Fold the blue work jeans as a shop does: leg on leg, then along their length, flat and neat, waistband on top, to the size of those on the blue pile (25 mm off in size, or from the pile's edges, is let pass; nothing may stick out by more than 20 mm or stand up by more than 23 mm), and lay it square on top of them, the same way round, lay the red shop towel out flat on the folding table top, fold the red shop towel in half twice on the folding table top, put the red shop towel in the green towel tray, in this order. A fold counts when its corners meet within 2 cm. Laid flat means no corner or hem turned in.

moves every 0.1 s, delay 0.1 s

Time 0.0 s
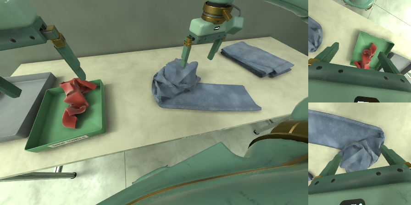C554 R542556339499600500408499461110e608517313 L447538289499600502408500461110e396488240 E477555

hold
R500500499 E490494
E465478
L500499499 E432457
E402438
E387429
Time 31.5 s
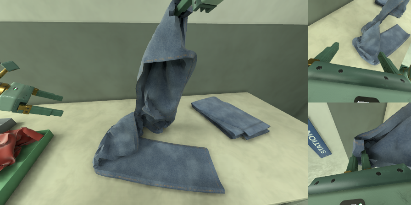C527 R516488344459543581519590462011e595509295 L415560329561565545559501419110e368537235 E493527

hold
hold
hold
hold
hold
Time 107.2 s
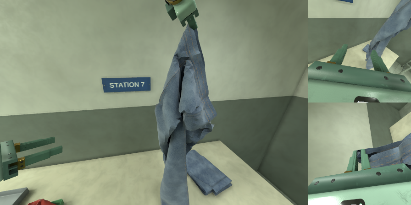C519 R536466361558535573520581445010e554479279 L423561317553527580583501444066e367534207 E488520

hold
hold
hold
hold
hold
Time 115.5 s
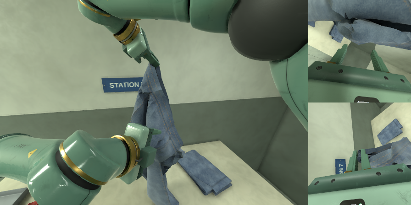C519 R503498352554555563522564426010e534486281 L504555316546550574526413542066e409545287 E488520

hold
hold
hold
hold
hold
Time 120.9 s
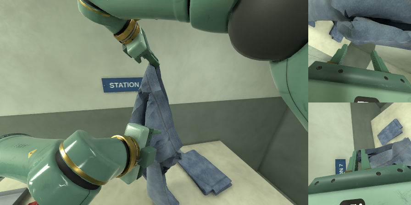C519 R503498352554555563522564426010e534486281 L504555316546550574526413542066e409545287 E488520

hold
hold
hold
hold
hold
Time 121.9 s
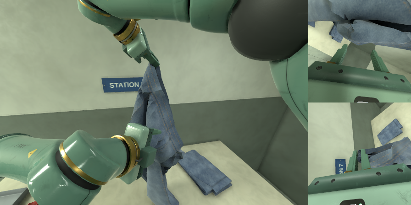C519 R503498352554555563522564426010e534486281 L504555316546550574526413542066e409545287 E488520

hold
hold
hold
hold
hold
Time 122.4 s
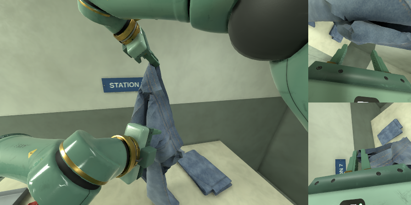C519 R503498352554555563522564426010e534486281 L504555316546550574526413542066e409545287 E488520

hold
hold
hold
hold
hold
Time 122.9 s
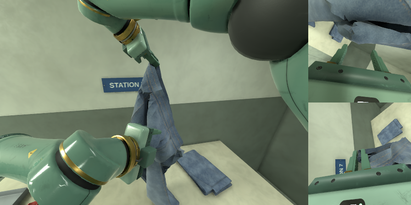C519 R503498352554555563522564426010e534486281 L504555316546550574526413542066e409545287 E488520

hold
L507504502502495500507
L514509505504490499513
L517511506506487498500
L516511507506487498507
L514511507506487499500
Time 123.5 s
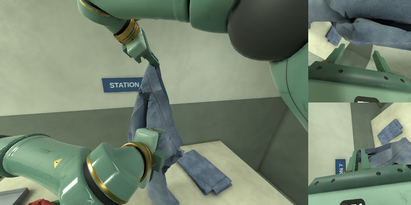C519 R503498352554555563522564426010e534486281 L509559319535544583518410540086e422545292 E488520

L512510506506488499500
R499498498 L508506503504493499500e522518504
Le510532501
L500500499e505537499
Le506537497
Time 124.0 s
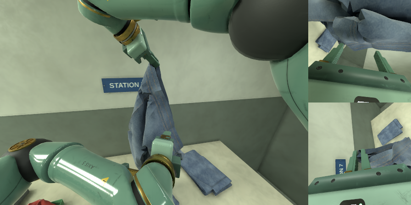C519 R503498352554555563522564426010e534486281 L513563322524538589512408537086e432556294 E488520

L502501501501497500506e512532497
L509506504503492499500
L513508504504491499500e526518498
L509505502503495499500e517520496
Le508521494
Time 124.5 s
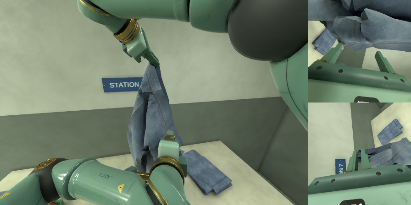C519 R503497352554555563522564426010e534486281 L517565323516535592508406534092e441568292 E488520

L500501500501498500507e509522493
L505504502503494499500e520523491
L510507504505491499500
L509504502
L504501500501498500500
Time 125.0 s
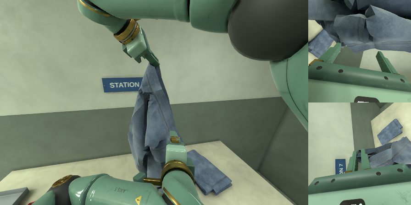C519 R503497352554555563522564426010e534486281 L519567325508531595504405531099e450577289 E488520

hold
hold
hold
hold
hold
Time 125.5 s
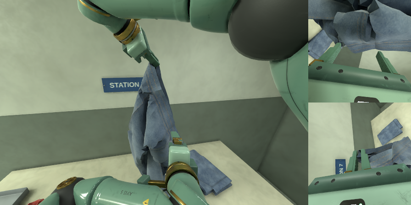C519 R503497352554555563522564426010e534486281 L520567325508531595503405530099e450578289 E488520

hold
hold
hold
hold
hold
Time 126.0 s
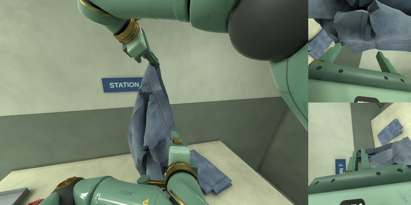C519 R503497352554555563522564426010e534486281 L520567325508531595503405530099e450578289 E488520

hold
hold
hold
hold
hold
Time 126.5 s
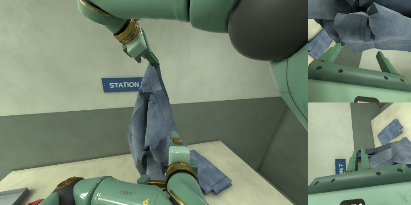C519 R503497352554555563522564426010e534486281 L520567325508531595503405530099e450578289 E488520

hold
hold
hold
hold
hold
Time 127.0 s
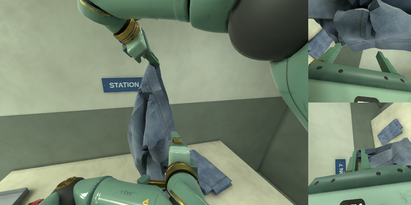C519 R503497352554555563522564426010e534486281 L520567325508531595503405530099e450578289 E488520

hold
hold
hold
hold
hold
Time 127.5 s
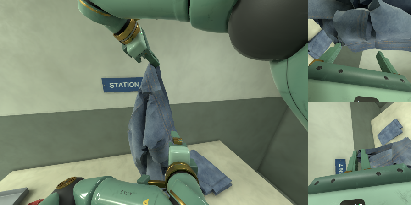C519 R503497352554555563522564426010e534486281 L520567325508531595503405530099e450578289 E488520

hold
hold
hold
hold
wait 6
L502501508501500500500
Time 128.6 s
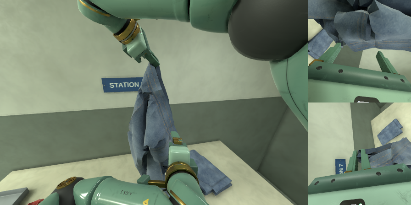C519 R503497352554555563522564426010e534486281 L520567325508531595503405530099e450578289 E488520

L503503518503500500500
L503504522503500500500
L502505522503500500500
L501504521503500499500
L502504520503501500500
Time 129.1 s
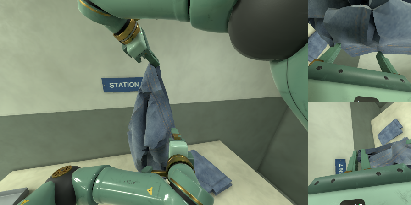C519 R503497352554555563522564426010e534486281 L521570336507526596503403526099e446569292 E488520

L503504521503501500500
L503504521503500500500e498486503
L502504521503500500500
L501504519
L500503511501501500500
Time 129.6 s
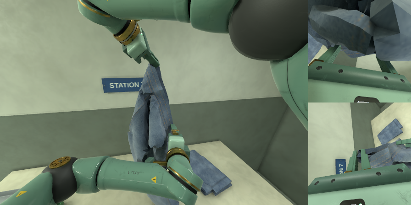C519 R503498352554555563522564426010e534486281 L522573347507521598503402521099e446564293 E488520

L500500503
hold
L500500499500500499490
L500500499500500499490
L500500499500500500490
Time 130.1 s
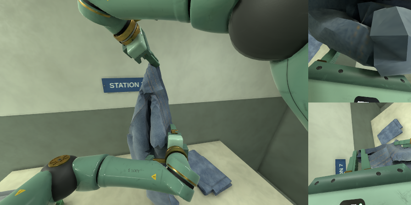C519 R503498352554555563522564426010e534486282 L522573348508520598502402520089e445563293 E488520

L500499499
hold
hold
L500499499500500500490
L500499499500500500490
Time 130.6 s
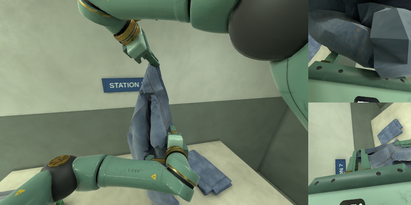C519 R503498352554555563522564426010e534486282 L522573348508520598503402520072e445563293 E488520

L500500499500500500494
hold
hold
L500499499
L500499499500500500490
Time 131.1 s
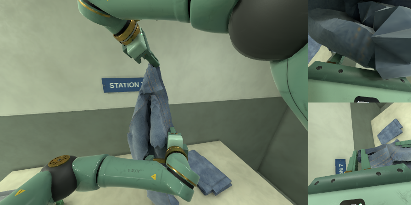C519 R503498352554555563522564426010e534486281 L522573348508520598503402520066e445563293 E488520

L500499499500500500490
L500499499500500500494
hold
hold
hold
hold
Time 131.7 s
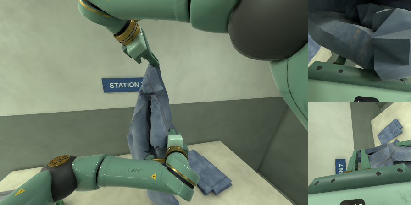C519 R503498352554555563522564426010e534486281 L522573348508521598503402520050e445563293 E488520

hold
hold
hold
hold
hold
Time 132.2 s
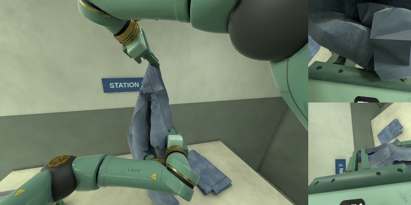C519 R503498352554555563522564426010e534486281 L522573348508521598503402520050e445563293 E488520

hold
hold
hold
hold
hold
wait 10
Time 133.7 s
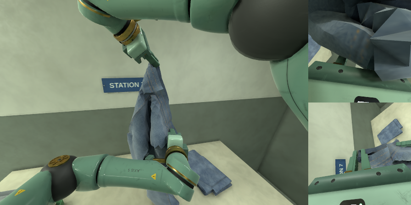C519 R503498352554555563522564426010e534486281 L522573348508521598503402520050e445563293 E488520

hold
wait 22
L500499499501500500490
L500499499501500500490
L500500499500500500493
hold
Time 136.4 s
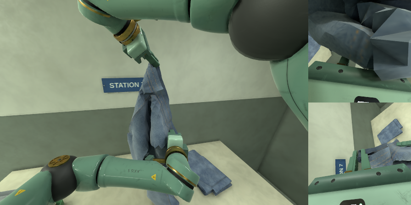C519 R503498352554555563522564426010e534486281 L522573348508520598503402520033e445563293 E488520

hold
hold
L500499499500500500490
L500499499500500500490
L500499499500500500493
hold
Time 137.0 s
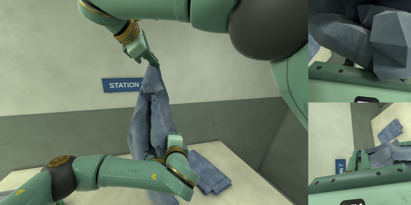C519 R503498352554555563522564426010e534486281 L522573348508520598503402520016e445563293 E488520

hold
hold
L500499499500500500492
L500499499500500500492
L500499499500500500495
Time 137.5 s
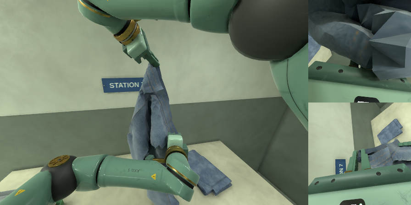C519 R503498352554555563522564426010e534486281 L522573348508521598503402520006e445563293 E488520

hold
hold
hold
hold
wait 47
R504503500 L500497481497505501513
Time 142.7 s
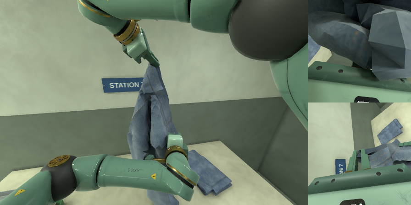C519 R503498352554555563522564426010e534486281 L522573348508521598503402520000e445563293 E488520

R509507501 L498494464493510501527e482498501
R511509501500499501500 L493492461491512502500
R512508500500497502500 L489493466490512502508
R513508501500496502500 L485496476490510502500
R514508501500496502500 L481499486491508503506
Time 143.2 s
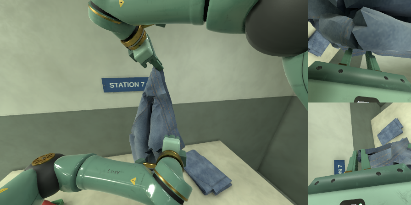C519 R508502354551556565523564427010e545484284 L519570333524534591510406533035e433561293 E488520

R514508500500496503500 L475502491491506503500
R514507499500496503500 L469504494492505503505
R513507498500496502500 L465503493492504504500
R513508498500496502500 L463502491492504504505
R513509498500496503500 L459503490492504503500
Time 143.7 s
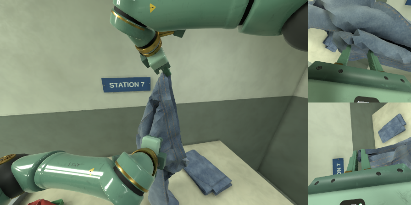C519 R515507354544558569526565429010e559484287 L504571328531549582519413545052e413558288 E488520

R513508498500496503500 L457504490492503503506
R513508498499496502500 L455505491491503504500
R512508497499497501500 L455505492491503504505
R512508497499497501500 L455503492492504503500
R512507498500498501500 L456503491492504503504
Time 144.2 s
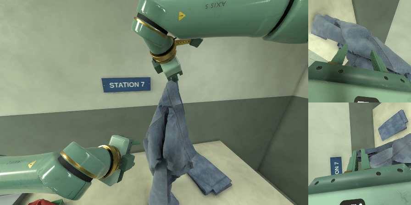C519 R522512354537560571529566430010e571486289 L481574324533562571527422556062e390555273 E488520

R513508497500498501500 L459503492492503503500
R514509496499497501500 L462502494493502503500
R515510497499497502500 L462503496
R514510497499497502500 L462504497498499502500
R512509496 L462505497498499501500
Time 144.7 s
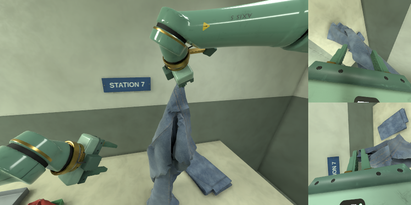C519 R529518353531561572530566431010e582489290 L459575321533571563532429563066e375554255 E488520

R511508495500498501500 L462504498498499501500
R511509494500497501500 L459504499498499501500
R512509494499497501500 L459504499
R512509494499497501500 L459504499499499501500
R511509494499498502500 L459505499498498501500
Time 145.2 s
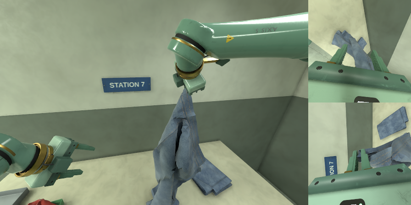C519 R536523351527563573533566432010e592493289 L439578320531573561532432565066e368553236 E488520

R511509494500498502500 L458505498
R510509493500497501500 L458505498499499501500
R510509493499497501500 L459505499499499501500
R511510493499497501500 L460505499498499501500
R511510493499497501500 L462505499498499501500
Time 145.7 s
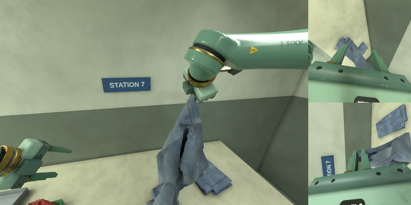C519 R542529348521564574535566433010e601498288 L416581319529575560532434568066e365552222 E488520

R510508494500498501500 L464505500
R506504496500499501500 L478504500499499501500
L492501499
hold
hold
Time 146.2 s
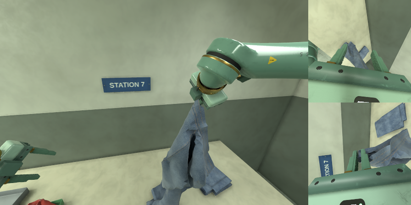C519 R545533347518565574536566434010e605501287 L405583319527576558532436569066e365551218 E488520

hold
R500498498
hold
R500501499 L501501499
R501506500e501511504 L502505499e500506500
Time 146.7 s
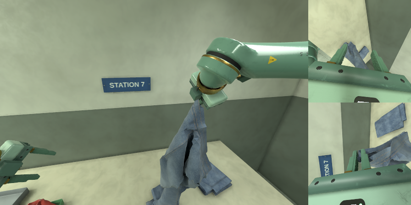C519 R545533346518565574536566434010e605501288 L405583319527576559532436569066e365551218 E488520

R501510500e502518505 L502510499e500513500
R501514500e501521504 L501514500e500518500
R500516500e500522503 L500518500e500520500
R500521499e500526504 L499522499e500524500
R499524499e501527505 L500525499e500525500
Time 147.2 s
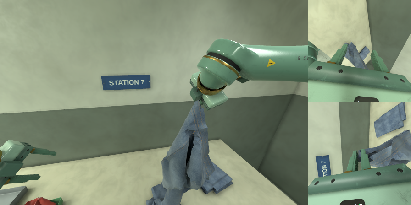C519 R545533347518565574536566434010e606505290 L405583319527576559532436569066e365553218 E488520

R499524499e501526505 L500525499e500524500
R500523499e501524504 L500523500e500522500
R500519499e501522502 L500520499e500520500
R500518499e500522502 L501519499e500521500
R500518499e500522502 L500520499e500521500
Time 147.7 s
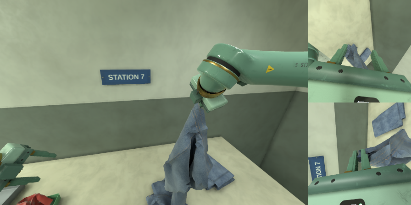C519 R545535346518565574536566434010e606507291 L405584318527576559532436569066e365554217 E488520

R500520499e500523503 L500522499e500522500
R500520499e500523503 L500520500e500521500
R500518499e500522502 L500519500e500520501
R500520499e500523502 L500520499e500521500
R500521499e500524503 L500522499e500523500
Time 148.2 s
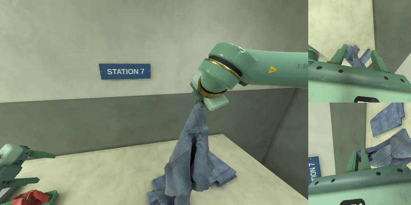C519 R545535345518565574536566434010e607509291 L406584317527576558532436569066e365554216 E488520

R500520500e500523503 L500522500e500522501
R500519500e500522503 L500520500e499521501
R500520499e500522503 L500521499e499520500
R500520499499500500500e500523503 L500521499e499521500
R500520499e500523503 L500520500e499522501
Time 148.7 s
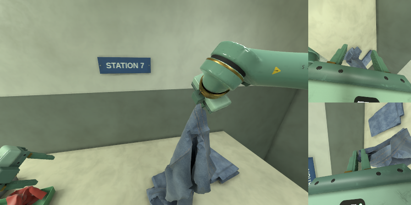C519 R546535343518565574536566434010e607510291 L406585315527577558532436570066e365554215 E488520

R500521500e500524504 L500521500e499522501
R500522500e500524504 L500523499e499521500
R500521499e500523504 L500521500e499521500
R500519499e500522504 L500520500e499520501
R500519499e500521504 L500520499e499519500
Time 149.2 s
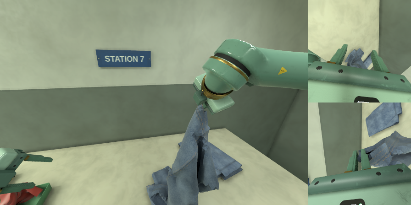C519 R546535341518565574536565433010e608510291 L406584313527576559532436569066e365553212 E488520

R500519499e500521504 L500519499e499518500
R500519499e500521504 L500520499e499518500
R500519499e500522504 L500520500e499518501
R500520499e500523504 L500521500e499519501
R500520499e500524505 L500521499e499520500
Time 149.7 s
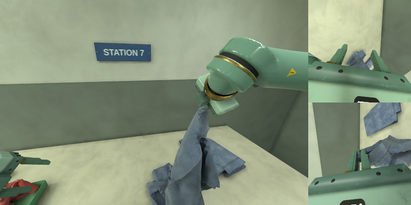C519 R547534338518565574536565433010e609511290 L407584310527576559532436569066e366552210 E488520

R500519499e500523505 L500520499e499519500
R501515499e500521504 L500516499e499517500
R500511499e500516503 L500511499e499513500
R500507499 L501507499
R500503498501500500500
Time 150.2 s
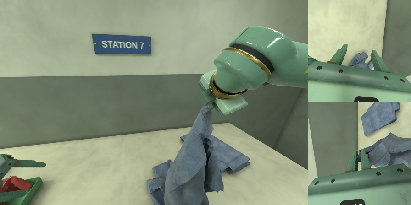C519 R548532334518565574536565433010e609510289 L408582306527576559532436570066e366549206 E488520

L500501499
hold
R500500500
hold
hold
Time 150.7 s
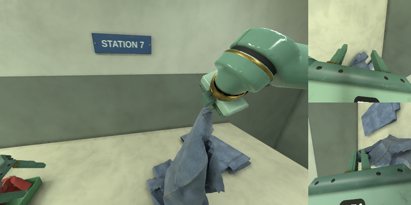C519 R548533334518565574536566434010e610510289 L408583306527576559532436569066e366549206 E488520

hold
E500501
E503515
E509541
E516571
E520589
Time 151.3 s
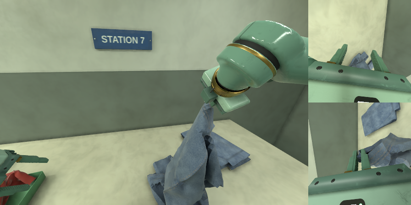C524 R550531334520565574534566433010e611508287 L409581309528576558533436569066e366547209 E490525

E520586
E514562
hold
hold
hold
